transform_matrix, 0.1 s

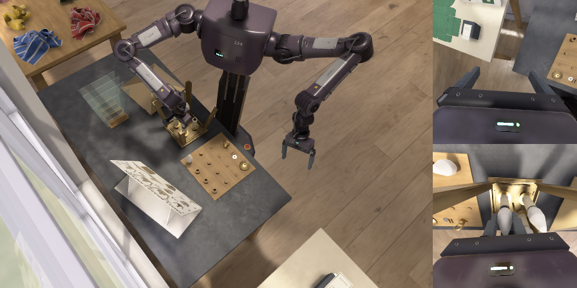R 307 -150 145, -17 7 -98, -39 -92 0, 31. L 450 424 397, 41 22 -88, -27 -90 -35, 110. Base. Camera 1204 238 1725, -47 -10 -88, -33 94 7
right matrix: 0.904 -0.390 -0.173 0.307 -0.383 -0.921 0.073 -0.150 -0.188 0.000 -0.982 0.145; gripper: 0.031
left matrix: 0.870 -0.266 0.414 0.450 -0.379 -0.899 0.220 0.424 0.314 -0.349 -0.883 0.397; gripper: 0.110
base: 0.000 0.000 0.000

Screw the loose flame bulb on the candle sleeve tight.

right matrix: 0.727 -0.673 -0.141 0.307 -0.661 -0.740 0.126 -0.150 -0.189 0.001 -0.982 0.145; gripper: 0.026
left matrix: 0.870 -0.266 0.414 0.450 -0.379 -0.899 0.220 0.425 0.314 -0.348 -0.883 0.397
